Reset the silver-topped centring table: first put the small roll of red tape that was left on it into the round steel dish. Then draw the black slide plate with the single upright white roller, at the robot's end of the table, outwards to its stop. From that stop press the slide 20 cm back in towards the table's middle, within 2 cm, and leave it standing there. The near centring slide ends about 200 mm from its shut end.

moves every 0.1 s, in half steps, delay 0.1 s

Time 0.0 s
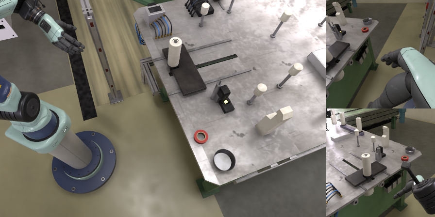C564 R417670413561574528543499410096t515488623i521606624m504606625r487607622l472604602e366594337

hold
Rm500498500
Ri498500500m500481499r500489501l500498501
Ri496500500m500456485r500458494l502476507
Ri495500500m502445462r502437467l506446496
Rm502460457r503450448l507440468
Ri498500500m502483470l505462455
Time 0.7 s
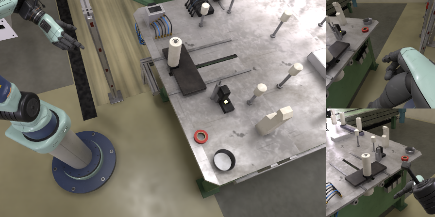C564 R417670413561574528543499410073t515488623i516604624m505547590r489542590l477549597e366594337

Rl501489465
Rm500499494l500500486
Rt500501500i500499500m500500495r500501495l500501494
R516504490500502500500t500512501i500489501
R542510473499504503500t500515501i500487501
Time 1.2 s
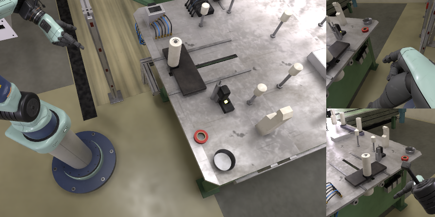C564 R417670413561574528543499410066t515491624i515601625m506543575r490540567l478538560e366594337

R572518452499508504500t500515501i500485501
R593524439500510506500t500513500i500486500
R605526430500512506500t500514500i500487500
R608528427498512507500t500513500i500488500
R610528427498512507500t500511500i500488500
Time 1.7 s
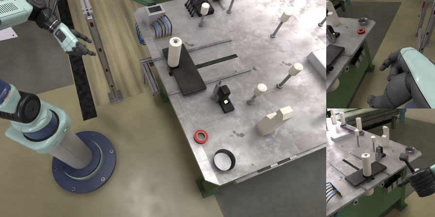C564 R435675401560576524537500407031t515515624i515578625m506543574r490540566l479539560e365595334

R610528427498512507500t500509500i500495500
R612528426498512505500t500503500i500495500
R610528425498512505500t500502500
R612528426498512505500t500502500
R610528427500514506500t501512497i501488497m500500498r500500498l500501498
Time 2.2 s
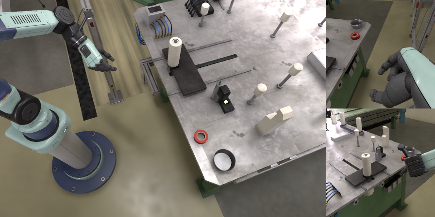C564 R458681385558580518528501404019t515522625i516570625m506543574r490540566l479539560e365594339

R612528426500514506500t500505499i500495499m500501500r500500499l500501499
R612526426499512504500t501510498i501489498m500500498r500500498l501501498
R612528426498512505500t499495502i499506502m500500501r500500501l501500501e548506572
R612528426498512505500e556512578
R613528428498512507500t499493501
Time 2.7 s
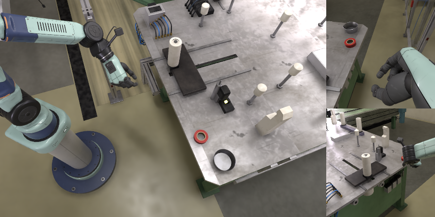C564 R482687370555582512519501402013t515527624i516566625m506543574r490540566l479539559e374595353

R613528428498512505500m500500501
R613530428498512505500
R611532428499512504500
R611534428500512506500
R611536428500512506500e607546542
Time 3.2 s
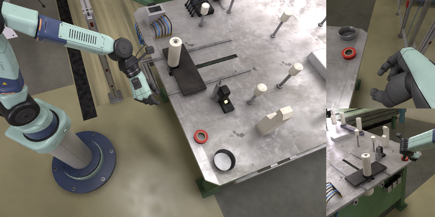C564 R505693354552585507511501401017t515524624i515569626m506543574r490540566l479539559e392601366

R611538428498512507500
R611540428498512505500
R607542430498512505500
R601542436499512504500
R588540442499510504500
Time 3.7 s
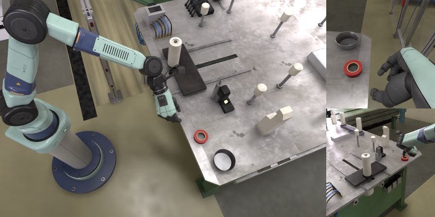C564 R527702339548588501502500400017t515524624i515569626m506543574r490540566l479539559e415612369

R574534451499508504500e581550477
R554524465499506503500e556536479
R530514481
hold
hold
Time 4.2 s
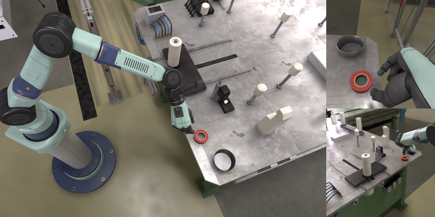C564 R538707332547588499498500400017t515524624i515569626m506543574r490540566l479539559e427619366

hold
R502504499
R516524503
R532548506
R543564509e551546493
R543564509t500505500i500494499e551548489
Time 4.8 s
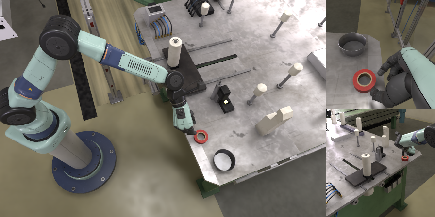C564 R542713333547588499498500400017t515524624i515569626m506543574r490540566l479539559e432624366

R539556508500498500500
R529548505t500505500i500495500
R524542502t500504500i500496500
R520536502t500503500i500496500
R513526500t500503500i500495500
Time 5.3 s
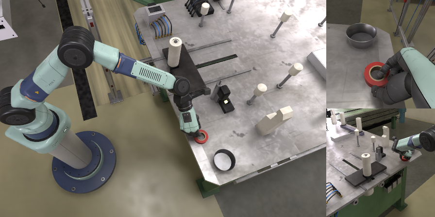C564 R548723334546589499498500400006t515531624i516561625m506543574r490540566l479539559e439632365

Rt500504500i500496500
Rt500504500i501495500
Rt500501500i500499500
Rt501505498i501494498m500500499r500500499l500500499
Rt501511497i502489496m500500497r500500497l500500497
R500488500502500499500t501514495i502486494
R499466498i502487495m500500497r500500497l501500497
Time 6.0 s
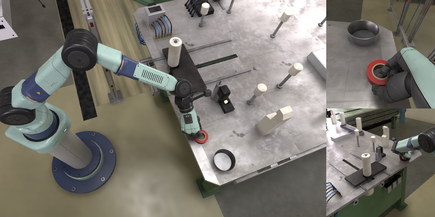C564 R549725334547588499498500400002t515534624i516557625m506544573r490540564l479539557e440633364

R504444486506498498500t501514495i502486495m500500497r500500497
R511432469508496497500t501514496m500500497r500500497l500500498e480466467
R522434440511494496500m500500497r500500497l500500498e489470438
R534448414513492495500e501482415
R542462395514492493500m500500497r500501497l500501498e510494399
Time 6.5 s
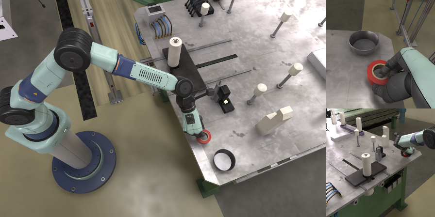C564 R551713328548588504501505400001t515534624i516557625m506544568r491540560l479539554e438627355

R545474392514492493500e514506394
R542480401513494494500m500500497l500501498e514512398
R536486414511494494500m500500497r499501499e511516408
R527490436509496495500e508514430
R514494461
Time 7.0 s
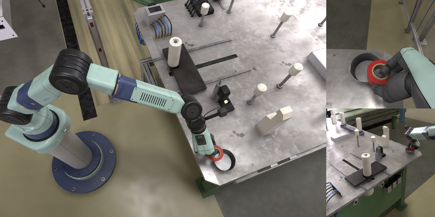C564 R560708308551585515506514401001t515534624i516557625m506544564r490541557l479541551e440629335

Rm500501499r500501499l500501499
hold
hold
hold
R518502502
R535506505
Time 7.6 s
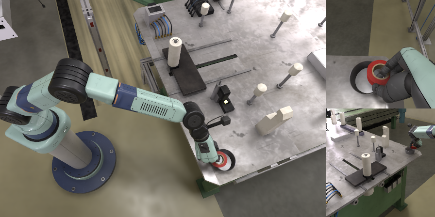C564 R561708305552584517507515401002t515534624i516557625m506545563r490542556l478542551e441630333

R549514507
R546520505
R535530503500498500500
R522536501
R510540499
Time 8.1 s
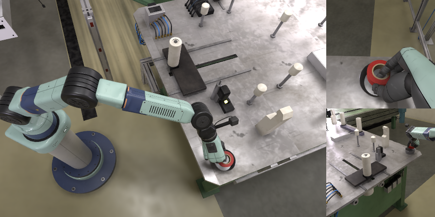C564 R569712306552584517507515401002t515534624i516557625m506545563r490542556l478542551e447639332

R504542501t501510497i502490496r500501500
R500540500t500503499i500496499
R500534500t500499500i500501500r500499500
R498522501t500497500i500503500r500499500
R500512500t500495500i499505500
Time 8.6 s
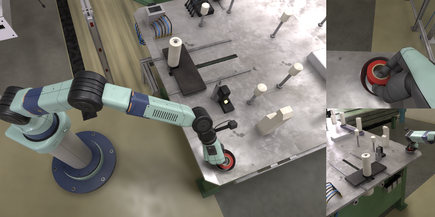C564 R570720306552584517508515401004t515533624i516559626m506545563r490542556l478542551e449643332

hold
R500502500
Rt500498500
hold
R500488500
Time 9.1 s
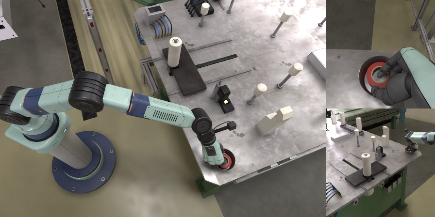C564 R570721306552584517507515401010t515529624i515563626m506545563r490542556l478542551e449643332

R499464498
R492438501499494498500t500488500i500512499m500498503r500500503l501498502e478462499
R481418506501486496500t500477500i499524499m500499503r500499504l501498505e459438493
R467416528504474492500t500468500i499533500m500499507r500499507l500499504e442418490
R455428555505466490500t500477500i500526500m500499507l500499503
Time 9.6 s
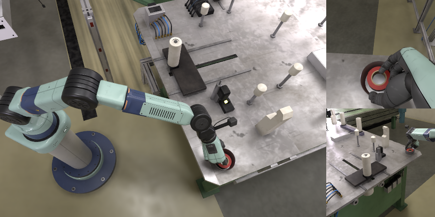C564 R568709307552583521514515402044t515507625i514587626m507544567r490541561l479540555e444634331

R448448583507460489500t500487499m500500506r500499504l500500503
R443462600506456487500m500500504r500500502l500500503
R443468604506454487500t500498500r500500502l500500503
R442470609506454487500
R441470607507454489500
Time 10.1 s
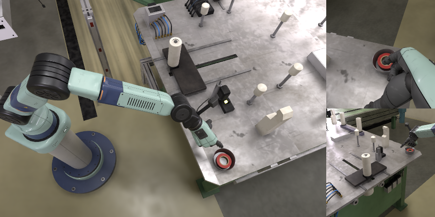C564 R556699327550577540545517412064t515493624i515601625m507543574r490540566l478539559e429618329

R442470609509454489500
R443470606509454489500
R446472607508454487500
R446474607506454487500
R446478609506454487500e472500436
